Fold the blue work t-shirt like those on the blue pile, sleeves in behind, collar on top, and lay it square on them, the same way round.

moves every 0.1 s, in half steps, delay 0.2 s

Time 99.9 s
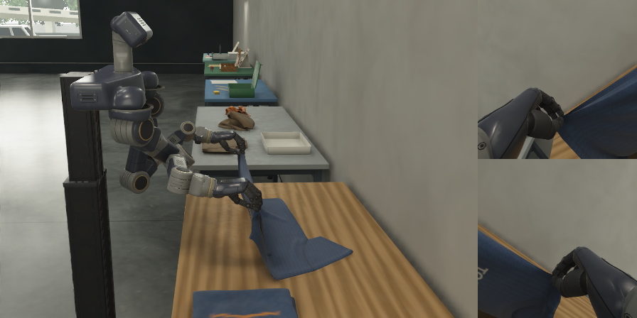C516 R512638595563578504578437505000t516546622i518561626m504557625r488552622l473553609e448622662 L502638745562578504422562495000t517455622i522440626m504442625r488447622l473446609e399652700

R480518499 L482516498
R490508498 L490508498
hold
hold
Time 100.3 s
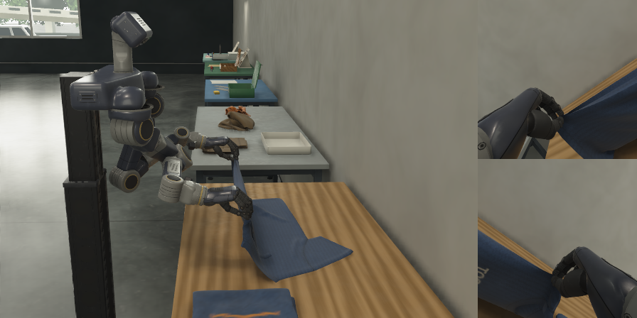C516 R506644594562578504578438505000t516546622i518561626m504557625r488552622l473553609e446622662 L496644745561579504421562495000t517455622i522440626m504442625r488447622l473446609e392650696

hold
hold
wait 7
Le507502493
Le516502485
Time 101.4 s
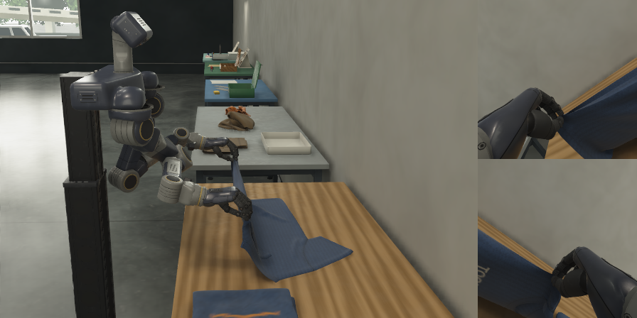C516 R506644594562579504578438505000t516546622i518561626m504557625r488552622l473553609e446622662 L496644745561579504421561495000t517455622i522440626m504442625r488447622l473446609e392650696

Le519502483
Le521502484
Le521502484
Le521502484
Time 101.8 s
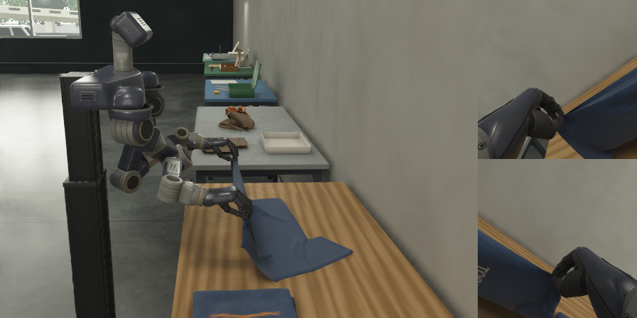C516 R506644594562579504578438505000t516546622i518561626m504557625r488552622l473553609e446622662 L496644745561579504421561495000t517455622i522440626m504442625r488447622l473446609e394650693

Le519502485
Le519502485
R496502498 L497502500e516500485
R490508498 L492506500e506498486
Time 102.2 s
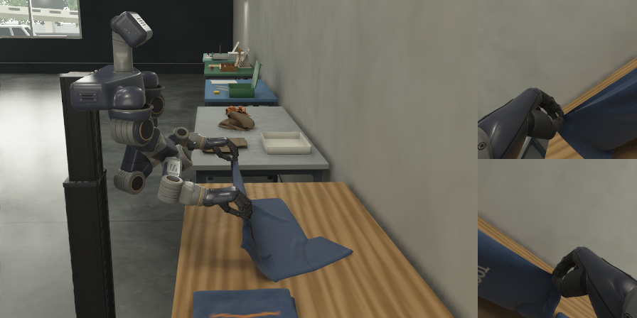C516 R506644594562579504578438505000t516546622i518561626m504557625r488552622l473553609e446622662 L496645745561579504421561495000t517455622i522440626m504442625r488447622l473446609e399650690

R486514499 L485514498e497494484
R479522497 L477522499
R472530496500498503500 L472530498
R468536497e519498494 L469534498
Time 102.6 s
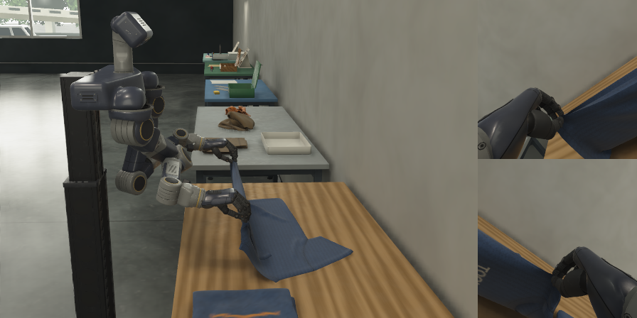C516 R504646594562579504578438505000t516546622i518561626m504557625r488552622l473553609e446622662 L495646745561579504421561495000t517455622i522440626m504442625r488447622l473446609e400650687

R469536498500500503500e583462485 L468536497500500503500
R482520498e634434463 L468536497
R496506498501500499500e597452464 L472534498
Re535484482 L480522499
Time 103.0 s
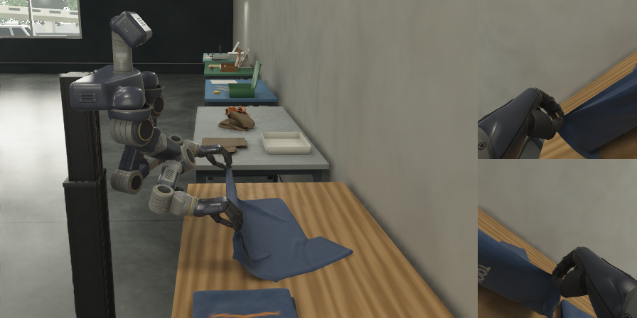C516 R498654594561580503579439505000t516546622i518561626m504557625r488552622l473553609e453620660 L488653744561579504421561495000t517455622i522440626m504442625r488447622l473446609e398647681

hold
R496496498
hold
hold
